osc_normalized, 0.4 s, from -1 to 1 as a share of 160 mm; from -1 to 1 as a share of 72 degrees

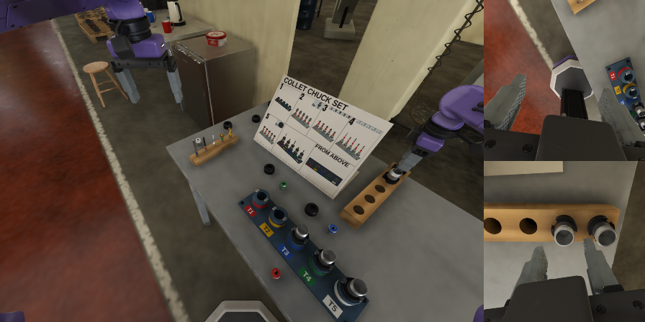R 534 -530 1009, 0 0 -100, 75 -66 0, 48. L 548 203 1232, 0 0 -100, 0 -100 0, 94. Base. Head 0 49. Camera 129 0 1474, 66 0 -75, 0 -100 0

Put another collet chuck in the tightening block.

[-0.006, -0.001, -0.051, 0.000, 0.000, 0.000, -0.09, 0.000, 0.000, 0.000, 0.000, 0.000, 0.000, -1.00, 0.000, 0.000, 0.000, 0.000, 0.000]
